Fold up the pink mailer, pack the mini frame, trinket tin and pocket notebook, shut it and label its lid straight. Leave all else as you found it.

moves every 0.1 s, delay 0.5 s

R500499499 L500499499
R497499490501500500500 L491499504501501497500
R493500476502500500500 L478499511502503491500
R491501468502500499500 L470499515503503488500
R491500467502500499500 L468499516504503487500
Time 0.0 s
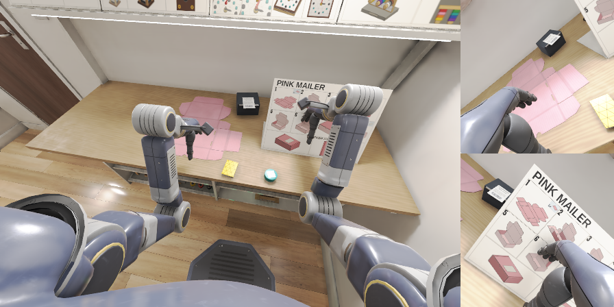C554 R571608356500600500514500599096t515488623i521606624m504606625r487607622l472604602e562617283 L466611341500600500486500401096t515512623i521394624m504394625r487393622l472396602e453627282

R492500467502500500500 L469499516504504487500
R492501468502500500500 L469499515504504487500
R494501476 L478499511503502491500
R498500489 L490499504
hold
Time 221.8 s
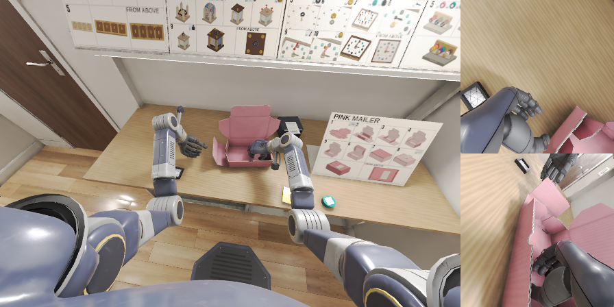C553 R533670368506597523407497536021t515529624i521564625m504566625r487566622l473569609e554624274 L465655369580560503558424472038t515479624i521428625m504425625r487424621l472422609e449627284

Ri501508501 L521494499
Rt501493501i501507501 L520490499501500502500
L519488499503499505500
L519488498505497509500t499500499
Ri500506501 L520491498506496513500
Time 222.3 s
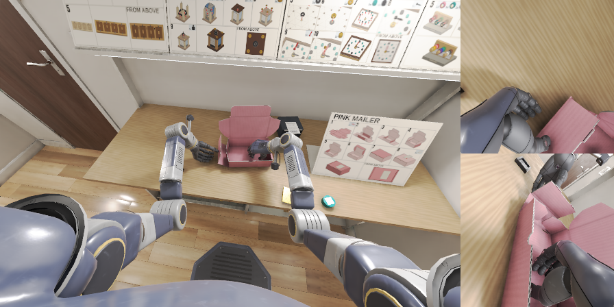C553 R533670368506597523407497536022t515529625i521566625m504566625r487566622l473569609e554624274 L480662369585552502551418474043t516482625i521425625m504424626r487424621l472422609e452628283

Ri500505501 L516495499505497512500
L508498500i500501500
hold
Rt500493500i501504501 L501500500
Lt500500501
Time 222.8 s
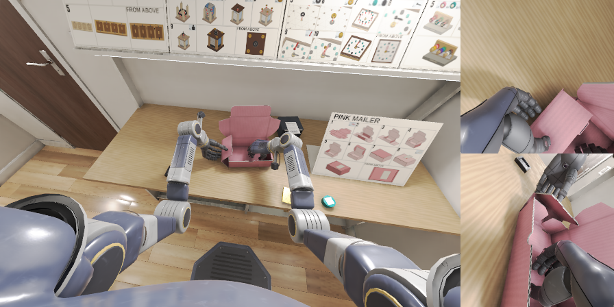C553 R533670368506597523407498536023t515528624i521567625m504566625r487566622l473569609e554624274 L490656368579560508560425471043t515482624i521424625m504424625r487424621l472422609e456628281

Rt500493501 L504500500501499504500t501497501i500502500m500501500r500506500l500506500
L508500500502497511500t501493499i500504499m500502499
Rt500497501i500504502 L511501500502495516500t501493499
L512501500502494517500t500493499i500504500m500503500r500503500l500503500
Rt500497501i500503501 L510502500502494517500
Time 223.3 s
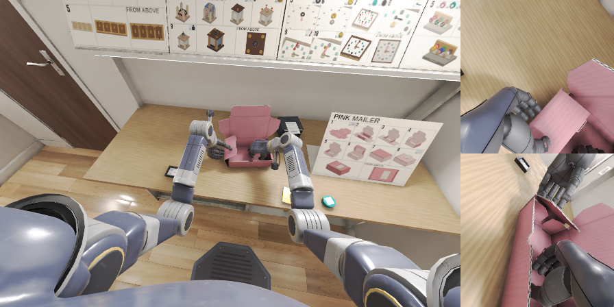C553 R533670368506597523407497536024t515527624i521567625m504566625r487566622l473569609e554624274 L493656368574566511566431470043t515482624i521424625m504424625r487424621l472422609e456628281

Rt500499501 L508504500502494517500i500503500m500502500r500502500l500502500
Ri501503501 L507505500502495517500i500503500m500502500r500502500l500502500
Rt501500500 L506507500502495517500t500499500r500502500l500502500
L504509500502494517500i500501500r500501500
Ri501502500 L501511501502494517500t501502500i500499500m500499500r500497500l500497500
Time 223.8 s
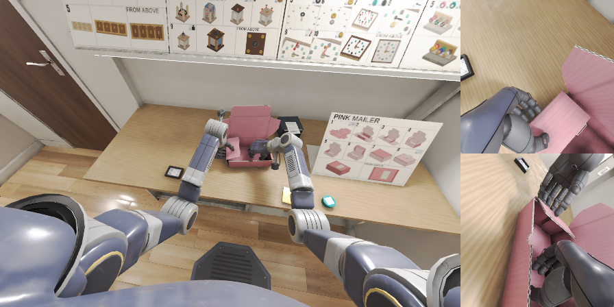C553 R533670368505597523407497536026t515525625i521566626m504566625r487566622l473569609e554624274 L496656369555581519583450474034t515476624i521427625m504427625r487431621l472429610e461626284

Rt501501500 L499513502502496515500t501498500i500502500m500501500r500501500l501501500
Ri500501500 L498516503501497510500t501493499i500503499
Rt500501500 L498514503501498506500
Rt500501500i500499500 L498508502t499501500i500499500r500496500l500496500
Rt501502500 Lt499503501i500498501
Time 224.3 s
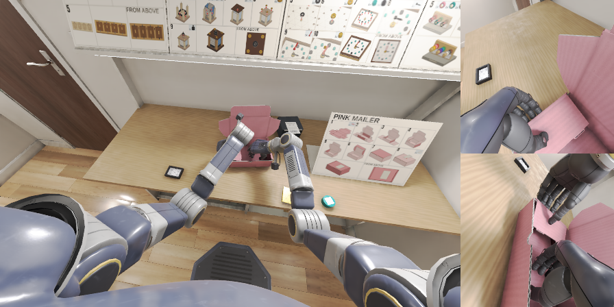C553 R533670368506597523407497536026t515525625i521567626m504566625r487566622l473569609e554624275 L498660369524593527596481482031t515476624i521430625m504429625r487433621l472431610e468621289

Lt499504501
Ri500498500
Rt501503500 Lt499500501
L499502499500499502500t500495500i500502500r500506500l500506500
Rt501504499i500497500 L500503498500498505500t501481496i500509498m500504499
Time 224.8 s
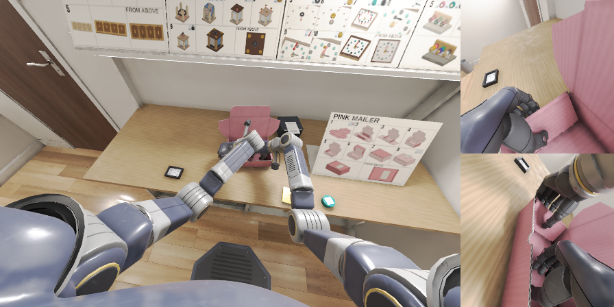C553 R533670368506597523407497536026t515526625i521568626m504566625r487566622l473569609e554624274 L497665371509595530599495485030t515475624i521431625m504430625r487432621l473429610e470619291

L501504498500498507500t502470490i499514496m500507498
Rt501505499 L500503498501497508500t504462483i499518494m500510497
L499501498501498506500t503470485i499516494
Rt500499500i500498499 Li500518493
Lt503474487i500519492m500505498
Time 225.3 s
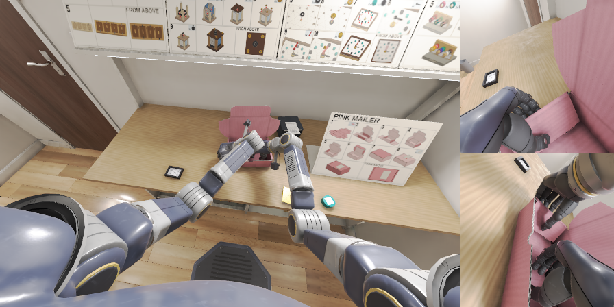C553 R533670368506597523407497536025t515526625i521568626m504566625r487566622l473569609e554624274 L497665370507595530599497487031t516477625i521432625m504431625r487433622l472431610e471619291

Lt502478490i499521492m501508497r500502500l500503500
Rt500498501i500497500 Lt502476488i499522491m501509497r500506500l500506500
Rt500497501 Lt502475487i499523491
L499500500499501497500t502473486m500509497r500505500l500504500
Ri501497500 L499499502499503492500
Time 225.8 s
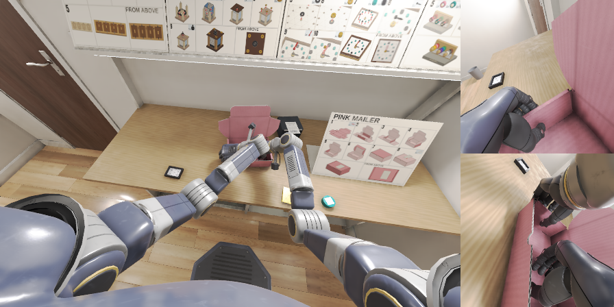C553 R532670368505597523407496536021t515530624i521566625m504566625r487566622l473569609e554625274 L497667369497595531599506489004t517458619i521439623m504439623r487435621l473433610e474617292

Rt500497501 L498499501499504488500t498470484m500506498
Rt499496501 L498500500499505487500
Ri501499500 L498500500499505487500
L498500500499505487500
L499500500499504490500t498467482i490521490
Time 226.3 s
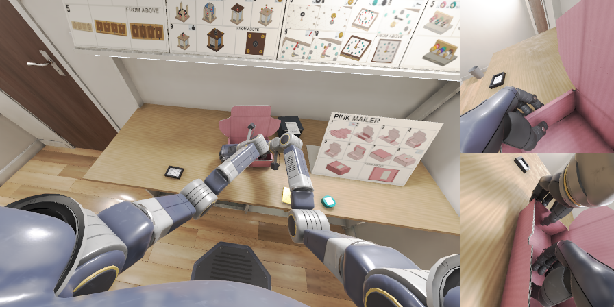C553 R533670368506597523407497536021t515529624i520565625m504566625r487566622l473569609e554624274 L496667369501595530599503489003t521461622i531442624m505443622r487442622l472440610e472618291

Rt499496501i501500500
L501501499500500503500
Rt499496501i500501500 L502502498501498510500
L503504497501496513500t504468483i499520491m500507497
Rt499495501 L503506497501496513500
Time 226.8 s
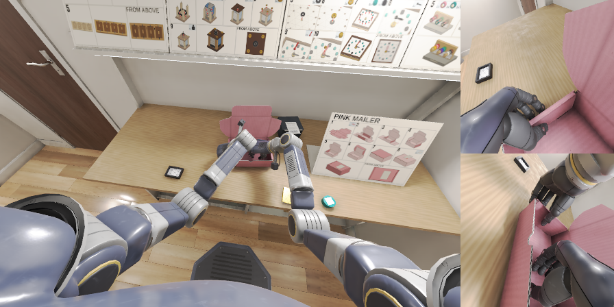C553 R533670368506597523407497537021t515529624i521564625m504566625r487566622l473569609e554624274 L496667370526593527596479482004t521463622i529443624m505444622r487443622l472440610e465623286

L502509498501496512500
Ri500501501 L502511499500497509500t502469483i495522489
Rt500494501 L501513499500499506500
Ri501502501 L500515499499499504500t502468482i496518492m500506498
Rt501494501
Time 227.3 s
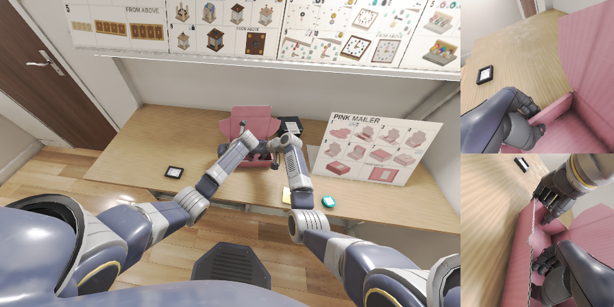C553 R533670368506597523407497536021t515529624i521565625m504566625r487566622l473569609e554625274 L497666370513595529599491485004t517461622i524442624m504443623r487443622l472440610e470620289

L498515498498500501500i499520491m501507497r501506498
hold
Ri501502500
Rt502495501i501503500 Lr500504498
L498513499t501485493i498509497m500504499r500502499
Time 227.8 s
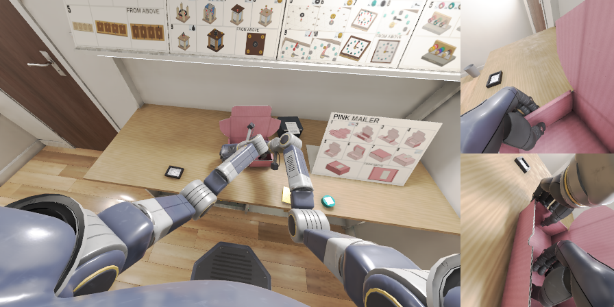C553 R533670369506597523407497536022t514528624i521565625m504566625r487566622l473569609e554624275 L497667371499595532599504489003t517459621i522440624m504442623r487442622l472440610e474617293

Rt502495501i501502501 L498511499498500498500t499500500i499500500m500501500r501500500
L498509500t500502500i500499500m500499500r500499500l500498500
Rt503495501 L499505500498500498500t499503500i501498500m500498500r500497500l500497500
Ri500503501 L500489501499501498500t500500499i501499500r500498500l500498500
L500470500t500501500i500498500m500498500r500497500l500497500
Rt502497501 L503461499500500498500t499512502i500490500m500490501r500487500l500487500e497496506
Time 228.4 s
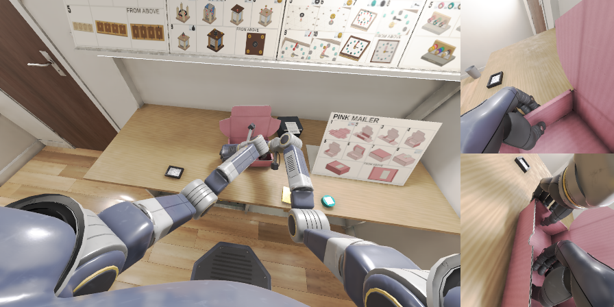C553 R533670369506597523407497536023t514528624i521566625m504566625r487566622l473569609e554624275 L497667371499595532599505488004t518459621i523439625m505441623r487443621l472440610e473617292

L509463500500500495500t498518503i499488501m500488502r500487500l500487500e500494508
Ri499504501 L514473500499500491500t498514502i498492500m500492501r500490500
L518487499498500488500t498513501i498491500m499490501r500489500l500490499
Rt503497501 L515500500499500489500i499495500r500492500
L507509500t499506500
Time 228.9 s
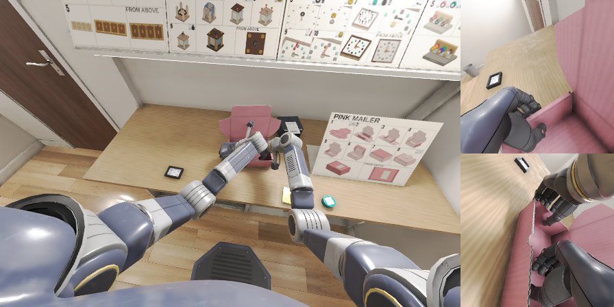C553 R533670368506597523407497536023t515527624i522565625m504566625r487566622l473569609e554624274 L497660370503595530599501487011t518463621i523436625m505438623r488439621l472436610e472617292

L501513499t500503500i500499500m500498500
L499514499
L498510499r499497501
Rt504496500i501503501 L499501499r498495502
L497487498500503500500m500498501r498494502
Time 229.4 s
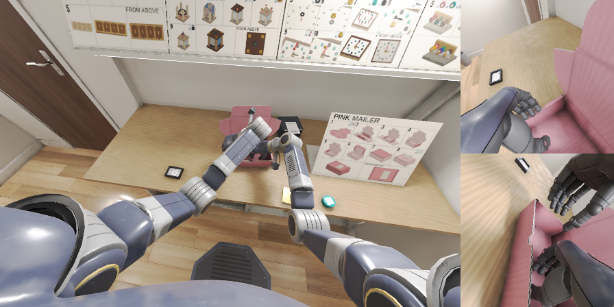C553 R533670368506597523407497536023t514528625i521566625m504566625r487566622l473569609e554624274 L505652370519594529598484487048t515484624i521421625m504421625r488421622l472418609e473616293

L493469496502510501500r498494501
L487463496507517501500t500499500i500501500m500501500r500501500l500501500
L480470498513524500500
Rt503498501 L475476499517528500500t500497500r501504500l500502500
L474477500518529499500t500493500i500503500m500502500
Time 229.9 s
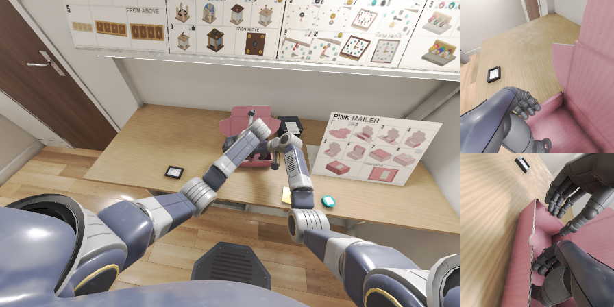C553 R533670368506597523407497536023t515527624i521566625m504566625r487566622l473569609e554624275 L505652370519594528598484487051t515486624i521420625m504421625r488421622l472417609e473617293

L475478501518529499500t500499500i500501500m500501500r500503500l501502500
Rt503498501 L476479503518528499500t500495500i500503500m500503500
L480479508518528499500t500499500i500501500m500501500r500502500l500502500
Rt503498501 L486478515519528499500t500495500i500503500m500502500
Rt503498501 L494479525519528499500t500499500i500501500r500502500l500502500
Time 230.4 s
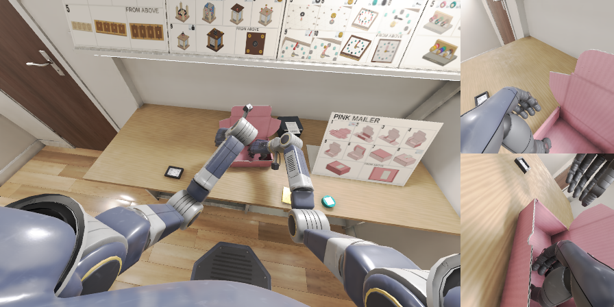C553 R533670368506597523407497536023t515527624i521565625m504566625r487566622l473569609e554624274 L496635369532587537584492446048t515484624i521421625m504421625r487421622l472419609e456628280

L502481535518528499500t500495499i500503499m500503499
L506483540517527498500t500502500i500501500m500502500l500502500
Rt502498500i500503501 L506484541516526498500
L505486534514521499500e489484536
L502492518508510499500
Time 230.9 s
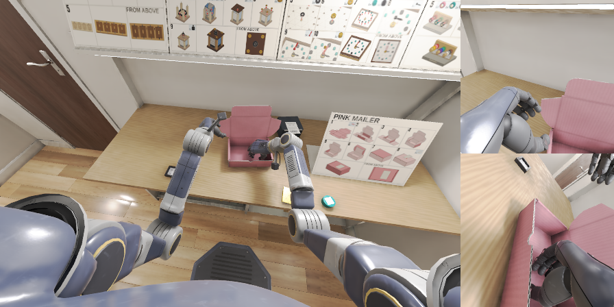C553 R533670368506597523407497536023t515527625i521566626m504566625r487566622l473569609e554624275 L487622374555573541543517411039t515479624i521425625m504424625r487424622l472422609e446633268

hold
Rt502500501 L502500500
Ri500505501
hold
Rt502500500 Lt500506501i500493501m500496500r500504498
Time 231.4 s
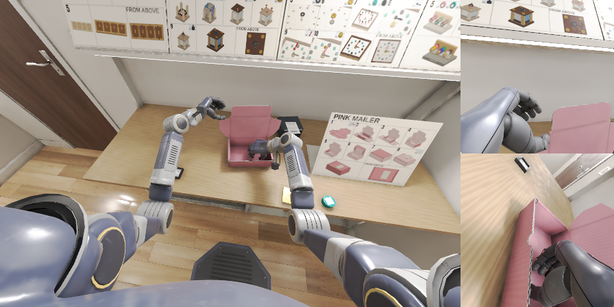C553 R533670368506597523407497536023t515527624i521565625m504566625r487566622l473569609e554624274 L490613393573561531502543410039t515480624i521426625m504426625r487425622l472424609e441626284

Lt500514502i501484502m501486502r501518489l502511498
Lt500524501i502474500m501478502r502532471l506530486
Lt500524498i502477497m502476499r502528456l507536464
Lt500517497m501483499r502514462l503522457
Lm501490498
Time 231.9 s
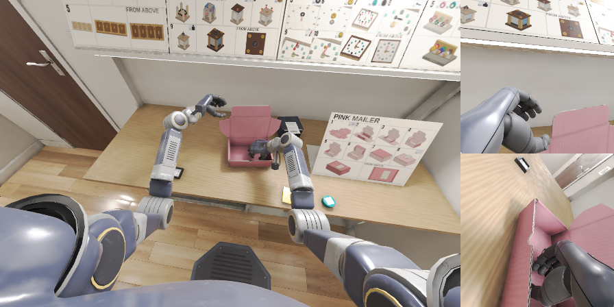C553 R533670368506597523407497536023t515528625i521566626m504566625r487566622l473569609e554624274 L491613393574560531502543410042t515481624i521424626m504425625r487426621l472424609e441626284

Ll500500490
Lr500499495l501499496
L503500500t500494501i500502500m500506500
L509501502t500491501m500511500
L514502503t500486501i501507499m500512500l500500499
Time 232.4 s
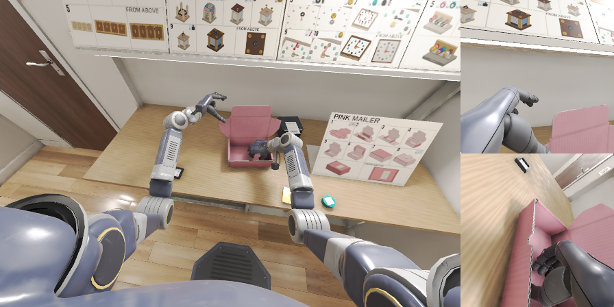C553 R533670368506597523407497536023t515528625i521566626m504566625r487566622l473569609e554624274 L491613393574560531502543410096t515511623i523399626m506396626r490461571l478462564e441626284

L517503503t500487500m500512500
Ri501503500 L517502503t500488500i500504498m500512500
L516502503t500487500i500508499m500512500
L517502503499500500500t500487500i500512500m500512500
L522501501t500489500i500512500m500512500
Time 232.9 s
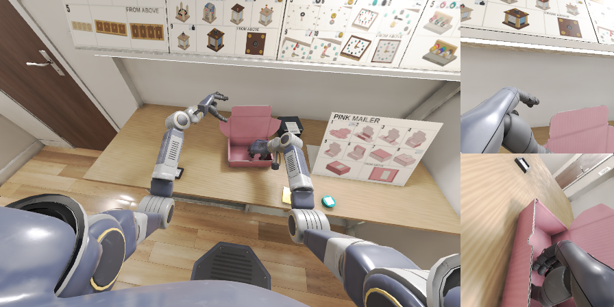C553 R533670368506597523407497536023t515528625i521566625m504566625r487566622l473569609e554624274 L494613394574560531502543410082t515502624i523405627m506405625r490460566l479461560e442626285

Ri500502501 L521500500t500498500i500505500m500505500
L511500499t500498500i500505500m500505500
L503500499t500498500i500505500m500505500
Ri500502501 Lt500497500i500505500m500505500
Lt500496500i500505500m500505500
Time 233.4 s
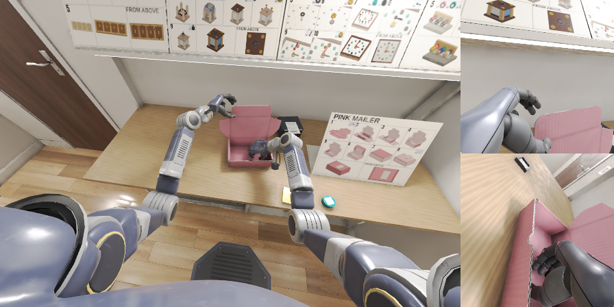C553 R533670368506597523407498536023t515528624i521567625m504566625r487566622l473569609e554624274 L504615395574561530502542409045t515482624i524419625m506424625r490460566l479461560e445625288

Rt502500500 Lt500496500i500505500m500505500
Lt500496500i500505500m500505500
Lt500495500i500505500m500505500
Lt500495500i500505500m500505500
Lt500495500i500505500m500505500
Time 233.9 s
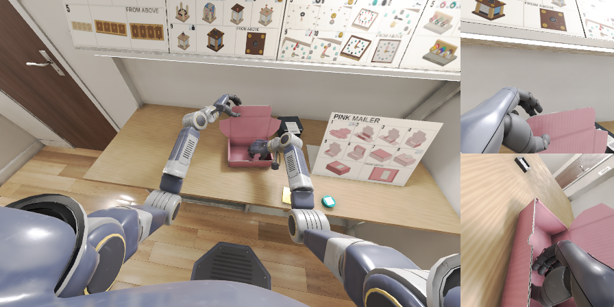C553 R533670368506597523407497536023t515528624i521566625m504566625r487566622l473569609e554624274 L507614395574561530502542409034t515478625i524427625m506432625r490460566l479461560e446625288

Lt500495500i500505500m500505500
Rt502501500 Lt500495500i500505500m500505500
Lt500495500i500505500m500505500
Lt500495500i500506500m500505500
L500500500t500495500i500506500m500505500
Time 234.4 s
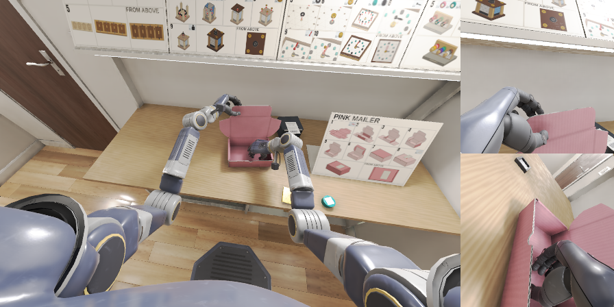C553 R533670368506597523407497536023t515527624i521566625m504566625r487566622l473569609e554624274 L507614395574561530502542409019t515471625i524435625m506440625r490460566l479461560e446625288

Lt500495500i500506500
Ri500502501 L500500499503501500500t500496499i499503499m500502499
L500501495510501500500t501486494i498508496m500505496r500500498l500500498
L500502491515500501500t502476489i497512494m499510494r500500497
L500503490516500501500t502473487i497515493m499511493r500500497l501500497
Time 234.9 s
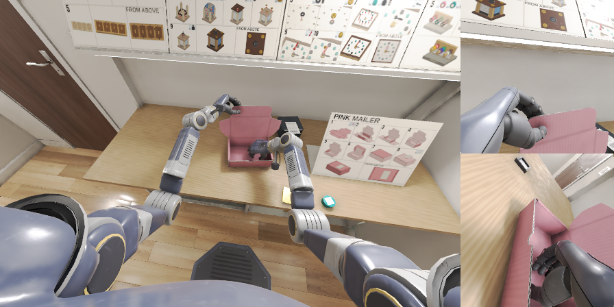C553 R533670368506597523407497536023t515527624i521566625m504566625r487566622l473569609e554624274 L507614395574561530502542409004t515464625i524443626m506448626r490460566l479461560e446625288

Rt502502500 L500504491516500500500t502475489r500500497
Ri501502501 L500506492516500500500t501476489i497516493r500500497l501499498
L500508493514500500500i497517493m502509495r500500497l500500498
L500510494513500500500t499478490r500500497l500500498
L501512494513500500500
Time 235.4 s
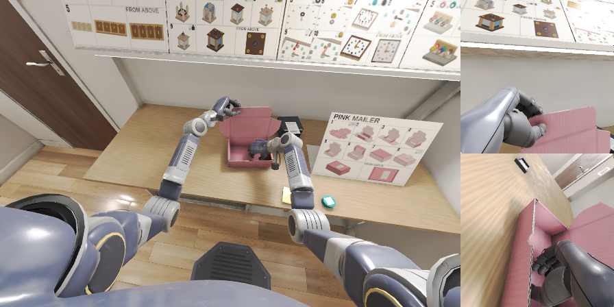C553 R533670368506597523407497536023t515527624i521566626m504566625r487566622l473569609e554624274 L507615393573555540501559419000t517460623i524443626m504451624r490460564l479461557e444628282

L502515495514500501500t497479490i495520491m503510494r500499497l500499498
L502520496515500501500t496480491i494521491l500499498
Ri501502500 L502524497515500501500
L501527499514500501500t499481490i496518493r499499499l500499499
L500528502512500501500
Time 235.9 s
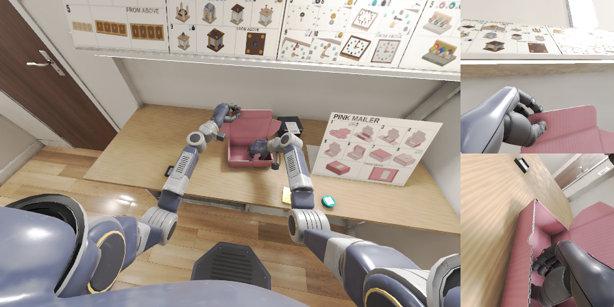C553 R533670368506597523407497536023t515528624i521566626m504566625r487566622l473569609e554624275 L507616389574541554502579438000t519458623i526441626m502452624r490460559l479460554e445631275

L500529504510500501500
Rt501500500 L500522501507500501500t499490496i497509497m503512495
Ri500501500 L500511491499500501500t501496499i498499500m501504499
L501502483493500500500t501498499i499496501m500503499
L502497479492501500500t501499498i500495500m499503498
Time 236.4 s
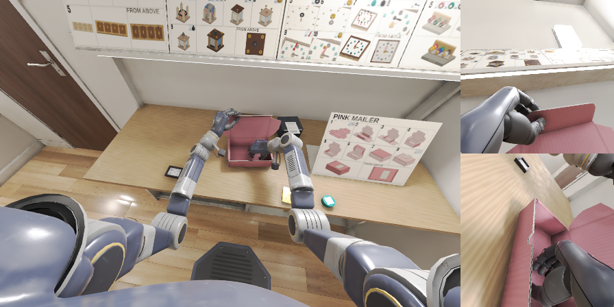C553 R533670369506597523407497536022t515529624i521567625m504566625r487566622l473569609e554624275 L507622389573523564501593464000t520454621i525441626m502444627r490459557l478459552e453631275

Ri500500501 L500494474490501500500t501498499i499499500m499506498
L496492466484501500500t501499500i499498500m500505498
Rt501500501 L491492466481500501500t499509501i500493500m499497497r500500502l500501502
L486494476483498502500t497524502i500485500m500486497r500501504l500500503
L485498486485497503500t496532502i501480500m503479496l500502504
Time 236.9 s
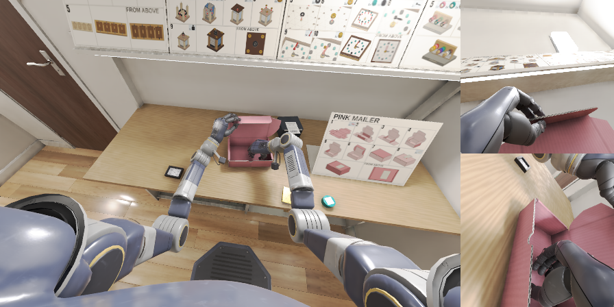C553 R533670368506597523407497536023t515528624i521566625m504566625r487566622l473569609e554624275 L507624383573523565501594465003t519456622i524439626m502438628r490459557l478459552e452633269

Rt501500500 L486500490485497503500t497522501i501487499m504480495r500501506l500500503
L485500491485497503500t499502500i501503499m505497497l500500502
L483501492484496505500t500503500i500500499m503499501r500499503l501500502
L479503493482496506500t500505500i500496500m501500503r500500502
L477504493481495506500t499504500i500496500m500502502
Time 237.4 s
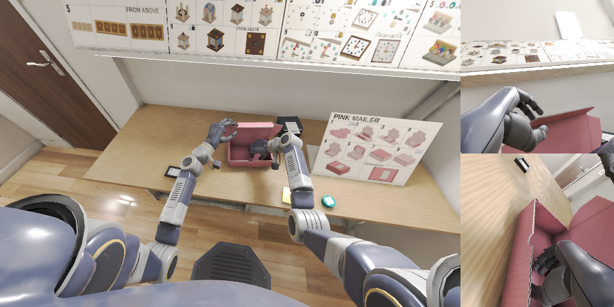C553 R533670368506597523407497536022t515528625i521566626m504566625r487566622l473569609e554624275 L501622369570544556499579439039t517477624i523424626m502423625r490460560l478460555e447635251

L473505492477494507500t499506500i500495500m500498501r500500501l500500501
R500508497 L467506491473493509500t500503500i500497500m500499500
R501495498 L463509491478495511500t500505500i500495500m500495500
R503478498499501500500 L463513492488500512500t500502500i500498500m500498500l500501501
R505459497500504501500 L464515491494503512500t500505500i500496500m500496500
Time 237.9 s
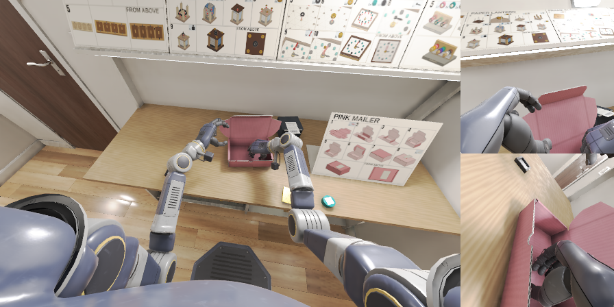C553 R533670368506597523407497536022t515528625i521565626m504566625r487566622l473569609e554624275 L490624363561566543498556417056t515488624i524418625m507416625r490460566l479460558e448635249

R507451491500507501500t499498500i500501500m500502500r500502500l500501500 L463514489495504513500t500502500i500498500m500498500
R512452489501511503500i500501499 L464514489495504513500t500505500i500495500m500495500
R517456490501515505500 L465515490495503513500t500502500i500498500m500498500l501500500
R529468491502521507500t500493500i500507500m500507500r500507500l500507500 L465516490494503513500t500505500i500495500m500496500
R541482490504528510500t500498500i500502500m500502500r500502500l500502500 L464515490494503513500t500502500i500498500m500498500
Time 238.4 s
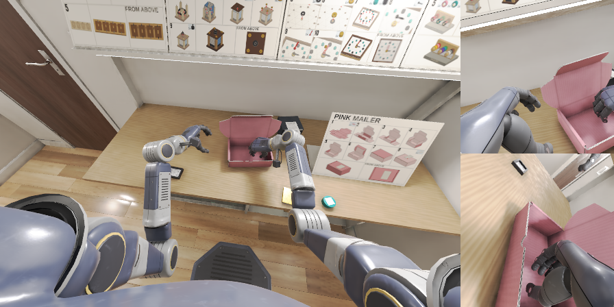C554 R534661366506597522408497539023t516528625i521566626m504566625r487566622l473569609e554624273 L470631357543587522496526404066t515494624i524413625m507412625r490460566l478461559e447635255

R547490488505532512500t500491500i500509500m500508500r500508500l500508500 L465515489495504512500t500505500i500496500m500495500
R549492486505533512500t500498500i500501500m500501500r500501500l500501500 L465515489495504512500t500502500m500497500
R549493487505533511500t500491500i500509500m500509500r500508500l500507500 L465517490495503512500t500504500i500496500m500496500
R548494488506532511500t500499500i500501500m500501500r500501499l500507501 L467521492495503512500
R547495488506532511500t500491500i500509500m500508500r500509499l500509500 L477528494497502509500i500498500
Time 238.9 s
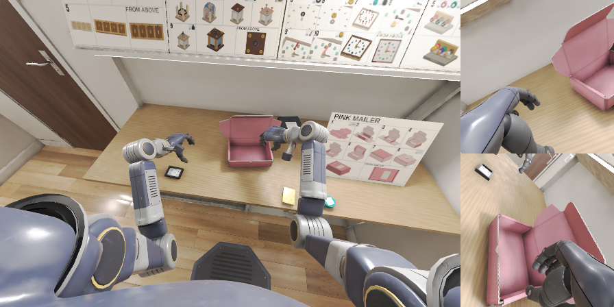C554 R547641362503597524428485568033t515523625i521571625m504571625r487572622l473574609e555628266 L449640351522597510484514402078t515499624i524407626m507407625r490460566l479461559e447634257

R545494488505532511500t500485500i500515500m500514500r500515500l500509499 L488535496499501505500t500501500
R530495491504521507500t500484500i500515500m500516500r500516500l500509498 L495526497499500502500
R511498496502508502500 L498510498
R501500499500501500500i500503500l500503499
Rl500503499
